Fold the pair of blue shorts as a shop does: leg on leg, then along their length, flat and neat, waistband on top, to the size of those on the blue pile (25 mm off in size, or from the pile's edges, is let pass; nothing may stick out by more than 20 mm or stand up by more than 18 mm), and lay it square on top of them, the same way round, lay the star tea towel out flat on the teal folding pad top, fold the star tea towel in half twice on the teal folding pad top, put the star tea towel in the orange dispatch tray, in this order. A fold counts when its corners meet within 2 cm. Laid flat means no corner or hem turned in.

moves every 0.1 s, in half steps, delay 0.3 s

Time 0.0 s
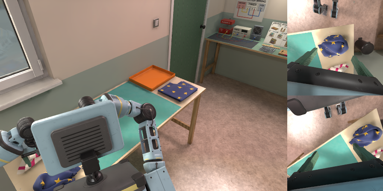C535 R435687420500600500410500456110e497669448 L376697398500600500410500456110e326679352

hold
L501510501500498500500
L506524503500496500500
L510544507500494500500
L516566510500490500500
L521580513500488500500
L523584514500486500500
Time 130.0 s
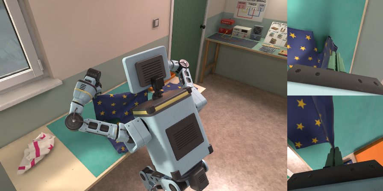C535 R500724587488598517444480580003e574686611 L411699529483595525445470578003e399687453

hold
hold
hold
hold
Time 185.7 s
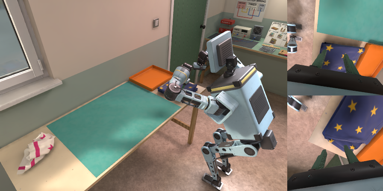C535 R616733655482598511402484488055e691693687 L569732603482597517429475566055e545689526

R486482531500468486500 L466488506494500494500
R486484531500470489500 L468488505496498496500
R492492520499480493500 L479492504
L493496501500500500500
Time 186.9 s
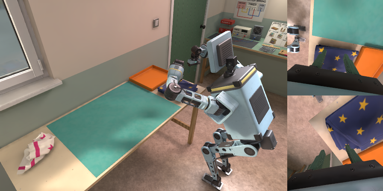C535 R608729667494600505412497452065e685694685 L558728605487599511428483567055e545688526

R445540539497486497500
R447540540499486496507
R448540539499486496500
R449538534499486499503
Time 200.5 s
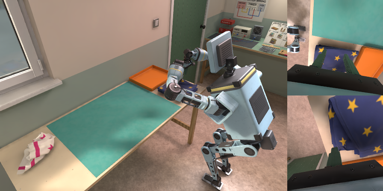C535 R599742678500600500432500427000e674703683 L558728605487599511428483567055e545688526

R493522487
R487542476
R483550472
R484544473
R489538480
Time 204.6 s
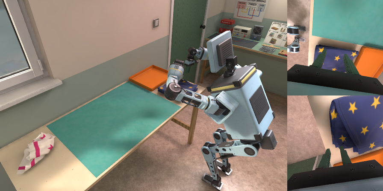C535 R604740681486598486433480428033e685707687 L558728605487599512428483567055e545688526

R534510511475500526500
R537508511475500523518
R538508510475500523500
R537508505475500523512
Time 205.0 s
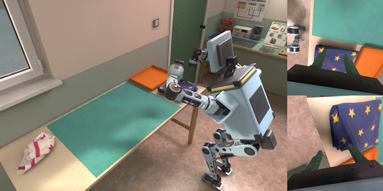C535 R611743683470590468439456434084e699714690 L558728605487599512428483567055e545688526

R534510505475500523500
R528512505475500523500
R523516503475500523500
R521520498476500524500
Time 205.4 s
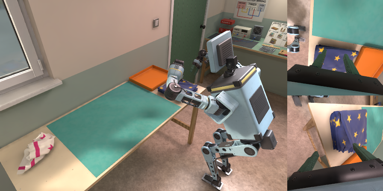C535 R619745685455576453448435445110e714721691 L558728605487599512428483567055e545688526

R521522498476500524500e542524488
R523520500473500524500
R521520498473500524500
R520518497476500524500
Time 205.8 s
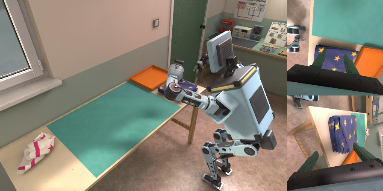C535 R624748686444557440461418458110e724727689 L558728605487599512428483567055e545688526

R518516498479500521500e518544484
R518514498479500519500e508570477
R517516500482500516500e501578473
R514512500486500514500e500564475
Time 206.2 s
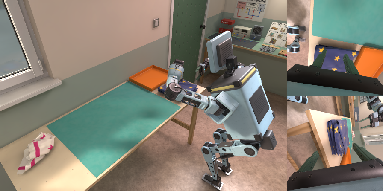C535 R629752685436535432476406475110e731733686 L558728605487599512428483567055e545688526

R510508499492500509500
hold
Re497508497
hold
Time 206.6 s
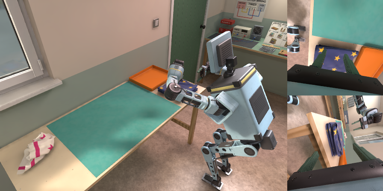C535 R632755685432519429487402486110e732747681 L558728605487599511428483567055e545688526

hold
hold
R499492499501500496500 L499496501500496500504
R496482499506502489494 L499494504501490499500
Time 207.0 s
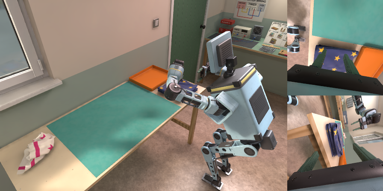C535 R632755685432518429488402487110e732749680 L558728605487599511428483567055e545688526

R491468497513502482500 L496490507503482497500
R491458494515502476496 L493486507503476497503
R491454494517504472500 L492484509503472497500
R493454496518506470496 L493484510504472496504
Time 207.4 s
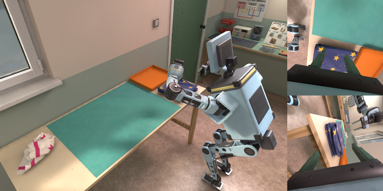C535 R632753685433524430482403484104e732748681 L558727606488599511424483563059e545688526

R494452497518504470500 L493484510504472496500
R496452499517504472496 L492484509503472497503
R494454497518504473500 L492484509504472499500e506484503
R491456494518504473500 L493484507506472497503
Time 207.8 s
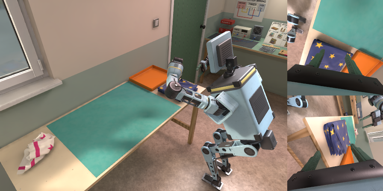C535 R630743684438546436462412473096e730739685 L556724608488599512413484546066e546687528

R486456492518504473500 L493484507504472496500
R480460489520506474500 L492486509501470496500
R472466486522508477500 L492486509503468497500
R466472483522508480503 L490486507504468496505
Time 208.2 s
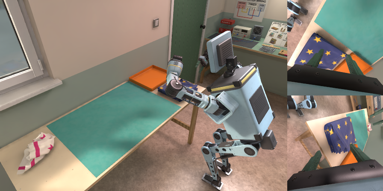C535 R628733683448566445444426463092e724730688 L554720609488599512405485526072e547684529

R460472483524508481500 L490488507504468496500
R456472485524508481495 L489488509501466496503
R456472482524508481500 L489488509501466496500e509486508
R456472482524508481500e433448493 L487486510504466496503
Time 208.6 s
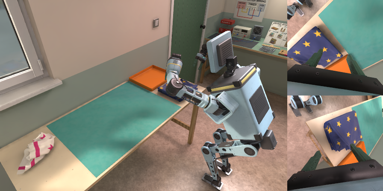C535 R622726680458581460431443456095e712723691 L552717611488599511401488503077e548682531

R459470482524508481500e441434489 L489486509504468496500
R460470483524508481500e448422485 L489488509503468494503
R462474485524508481500 L489488509501466496500
R462474488522510483500e452418472 L489486509503466497503
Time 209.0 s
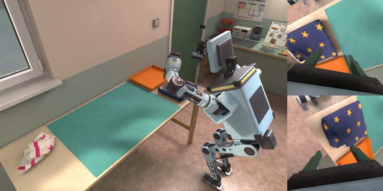C535 R613720676468592478421461452090e697713690 L550714613489599510403491477083e549680533

R460472486522510483500e454408464 L492486509504468496500
R462468488522508483500 L492486509504468496500
R469476486518506487500e452448464 L494488509503474497500
R480490492513504490500 L494496506500484497500
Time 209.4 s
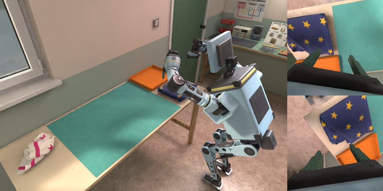C535 R604714673481598496414481453090e685696685 L547712615490599509411495454089e551679535

R491494497
R496498499 L499498501500498500504
hold
L500500500501500501497
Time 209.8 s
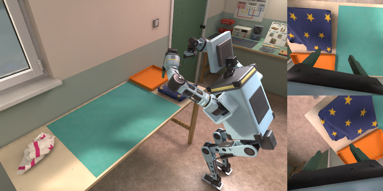C535 R599710671490599509411495455090e675684678 L546709616491599509420498440089e552678537

hold
L500500500500500500500
hold
hold
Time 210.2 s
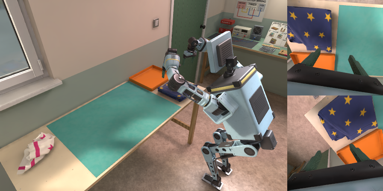C535 R598710671490599509411495454090e675684677 L546709616490599510420498440090e552678537

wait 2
B500501500
B500502500
B501504500
B501505500
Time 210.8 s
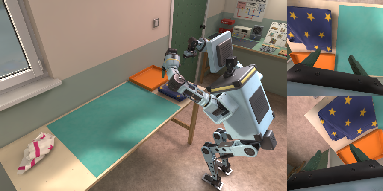C535 R598710671490599509411495454090e675684677 L546709616490599509420498440090e552678537

B501507500
B501508500
B502509500
B502510500
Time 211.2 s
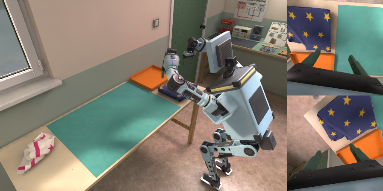C535 R597710670490599509411495454090e673684676 L545709615490599509420498440090e551678537

B502512500
B502513500
B502514500
B503515501
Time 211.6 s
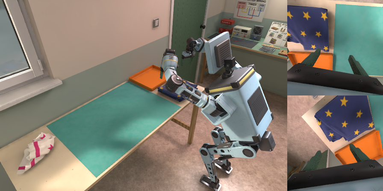C535 R594710667490599509411495454090e670684674 L541709613490599509420498440090e548678534

B503517501
B503518500
B503519500
B504520500
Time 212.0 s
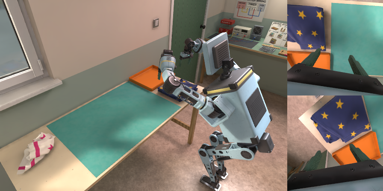C535 R588710663490599509411495454090e665684670 L536709609490599509420498440090e543678530

B504522500
B504523500
B504524500
B504525500
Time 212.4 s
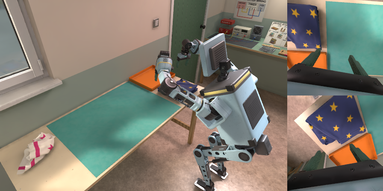C535 R582710658490599509411495454090e659684665 L530709604490599509420498440090e536678525

B504526501
B505527501
B505528500
B505529500
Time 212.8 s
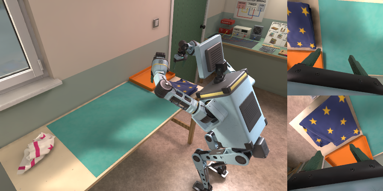C535 R573710651490599509411495454090e651684659 L521709597490599509420498440090e528678519

B505529500
B505530501
B505532500
B506533500
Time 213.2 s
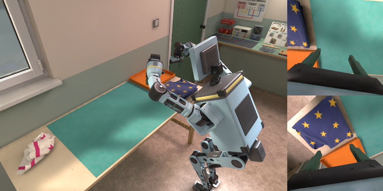C535 R563710644490599509411495454090e641684652 L511709589490599509420498440090e518678511

B506534500
B506534501
B506535501
B506535501
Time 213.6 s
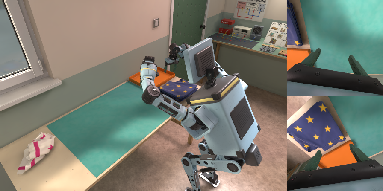C535 R552710635490599509411495454090e630684643 L500709581490599509420498439090e507678503

B506536500
B506537500
B507538500
B507538501
